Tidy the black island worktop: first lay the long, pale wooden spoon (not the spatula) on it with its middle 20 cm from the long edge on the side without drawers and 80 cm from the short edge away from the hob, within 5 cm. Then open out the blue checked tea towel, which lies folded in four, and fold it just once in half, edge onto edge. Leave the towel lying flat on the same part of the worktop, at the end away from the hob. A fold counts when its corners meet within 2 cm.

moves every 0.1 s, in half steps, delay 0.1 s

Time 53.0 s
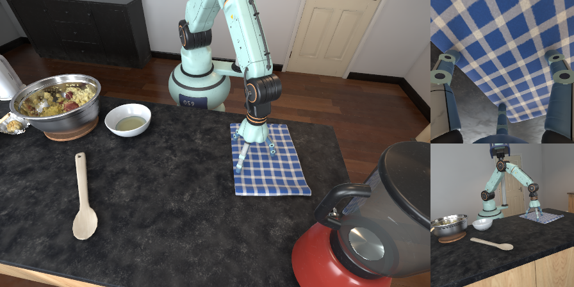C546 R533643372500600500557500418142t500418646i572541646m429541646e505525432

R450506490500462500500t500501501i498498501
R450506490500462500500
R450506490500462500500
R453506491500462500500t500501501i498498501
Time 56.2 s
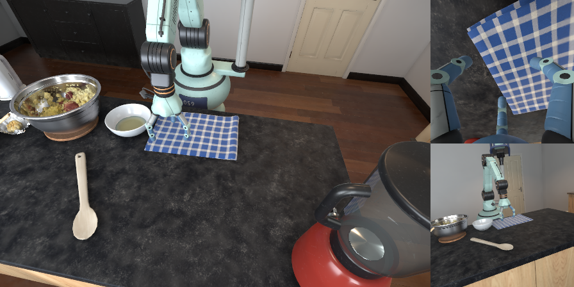C546 R464627383501600500582499557098t500438647i549528646m453527646e474509449

R449524493501488502500t500508500i489494500m511494500
R473540496t500508500i489494500m510494500
R492540498t500509500i490494500m510494500
R500524500t500509500i490494500m510494500
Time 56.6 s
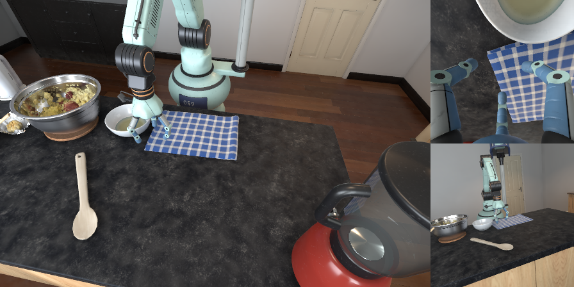C546 R454631382501600501578499563076t500447647i538522646m464521646e471512445

Rt500512500i490494500m509495500
R500500500t500512500i496498500m504498500
Rt500512500i496498500m503498500
Rt500509500i499500500m500499500
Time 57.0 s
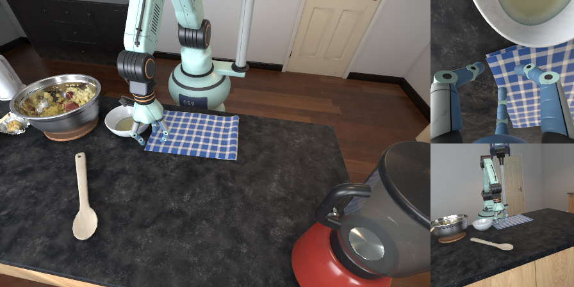C546 R454634382500600500578500563051t500460647i527516646m474515646e470513443

Rt500509497i485492495m514492495
Rt500505500i499499500m501500500
R500504500t500508498i491495497m509495497
R500518500t500500501i506503502m494503502
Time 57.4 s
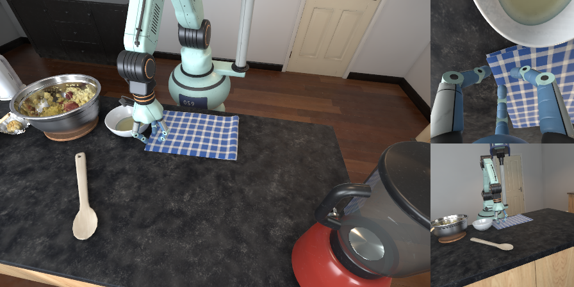C546 R454634381500600500578500562034t500471646i520512645m480511645e470513443

R500534500t500499501
R500538500
R500534500m497502501
R500520500
